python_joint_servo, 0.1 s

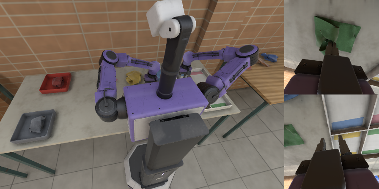R joints 152 58 13 120 -53 -72 57, 424 -336 933, 0 0 -100, -2 -100 0, 44. L joints 105 -1 63 89 -48 -88 107, 423 -49 892, 0 17 -99, -2 -99 -17, 3. Torso joints 755. Base. Camera -283 189 1667, 63 -17 -76, -23 -97 3
right.servo_j([2.654, 1.019, 0.218, 2.087, -0.920, -1.256, 1.003])
right.gripper.move(0.044)
left.servo_j([1.835, -0.014, 1.106, 1.551, -0.840, -1.537, 1.869])
left.gripper.move(0.003)
torso.move(0.755)
base.move(0.000, 0.000, 0.000)

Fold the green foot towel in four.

right.servo_j([2.655, 1.018, 0.219, 2.087, -0.916, -1.258, 1.002])
left.servo_j([1.771, -0.118, 1.083, 1.434, -0.856, -1.543, 1.869])
left.gripper.move(0.000)
torso.move(0.754)
base.move(0.000, 0.000, 0.001)
